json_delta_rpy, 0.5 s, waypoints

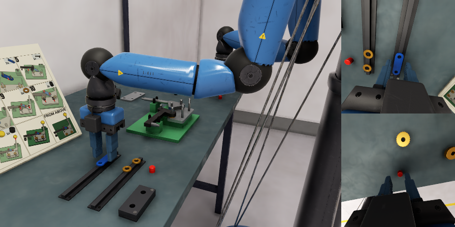R 307 -330 51, 0 0 -100, 0 -100 0, 32. L 425 328 32, 0 0 -100, 100 5 0, 33. Base. Camera 36 794 379, 38 -85 -37, -91 -42 3

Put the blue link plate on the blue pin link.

{"right": {"position": {"x": -1.7, "y": -1.8, "z": -2.1}, "rotation": {"roll": -0.2, "pitch": 0.1, "yaw": 0.0}}, "left": {"position": {"x": -0.9, "y": 0.2, "z": -3.0}}, "base": {"forward": -0.1, "left": 0.0, "turn_left": 0.0}}
